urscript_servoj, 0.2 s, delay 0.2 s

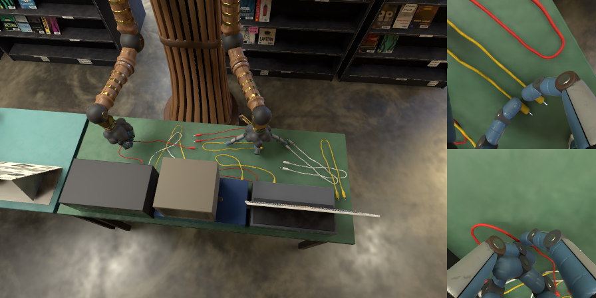R joints -30 7 35 92 3 -101 -117, 567 -222 856, -5 13 -99, -38 92 14, 0, tips 0 17 154, 9 0 177, 0 -24 111, -10 0 176. L joints 81 -1 -58 93 -1 -92 -18, 501 413 810, 0 0 -100, -100 -10 0, 8, tips 0 14 163, 146 0 158, 0 -14 163, -146 0 157. Torso joints 589. Base. Camera 1104 346 2061, -41 -7 -91, -11 99 -3
servoj([-0.5153, 0.1164, 0.6091, 1.6019, 0.0572, -1.7597, -2.0431]) # right
rq_move(255) # right
set_thumb([0.000, 0.017, 0.154]) # right
set_index([0.009, 0.000, 0.177]) # right
set_middle([0.000, -0.024, 0.111]) # right
set_ring([-0.010, 0.000, 0.176]) # right
servoj([1.4148, -0.0139, -1.0113, 1.6165, -0.0106, -1.6074, -0.3063]) # left
rq_move(244) # left
set_thumb([0.000, 0.014, 0.163]) # left
set_index([0.146, 0.000, 0.158]) # left
set_middle([0.000, -0.014, 0.163]) # left
set_ring([-0.146, 0.000, 0.157]) # left
set_torso([0.589])
set_base([0.000, 0.000, 0.0000])

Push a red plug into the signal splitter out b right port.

servoj([-0.5150, 0.1163, 0.6066, 1.5837, 0.0571, -1.7414, -2.0419]) # right
set_thumb([0.000, 0.019, 0.152]) # right
set_index([-0.001, 0.000, 0.170]) # right
set_middle([0.000, -0.026, 0.113]) # right
set_ring([0.001, 0.000, 0.170]) # right
servoj([1.4149, -0.0121, -1.0110, 1.6115, -0.0095, -1.6035, -0.3072]) # left
rq_move(238) # left
set_thumb([0.000, 0.016, 0.164]) # left
set_middle([-0.001, -0.016, 0.165]) # left
set_ring([-0.146, 0.000, 0.158]) # left
set_base([0.000, 0.000, 0.0001])
